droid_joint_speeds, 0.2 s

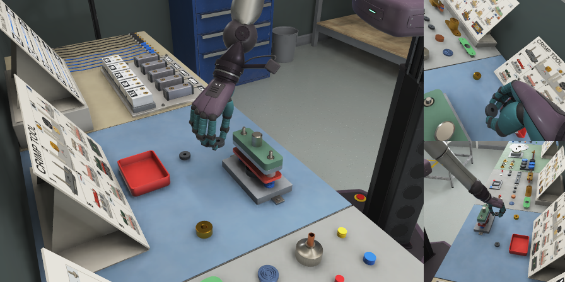R joints -1 68 28 93 9 -6 -53, 546 268 908, -1 0 -100, 65 76 0, 22, tips 14 29 124, 21 67 126, 4 64 125, -12 60 122, -28 61 109. Torso joints 861. Camera 580 995 1401, -2 -83 -56, -100 5 -4

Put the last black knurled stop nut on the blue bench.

[-0.16, 0.39, -0.19, -0.37, 0.46, -0.34, 0.08, 0.93, 0.002, 0.009, -0.003, -0.002, -0.005, -0.004, -0.001, -0.005, -0.001, 0.000, 0.000, 0.000, 0.000, 0.000, 0.000, -0.003]
